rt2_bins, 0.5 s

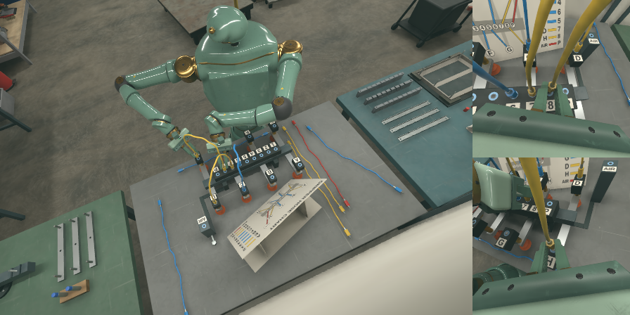R 406 -250 166, 46 55 -70, 77 -64 0, 15. L 488 -109 165, 73 6 -68, 9 -100 0, 15. Base. Camera 969 47 1087, -49 -9 -87, 4 99 -13

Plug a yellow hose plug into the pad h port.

0 127 127 119 128 128 128 255 126 127 120 128 128 128 254 128 128 128
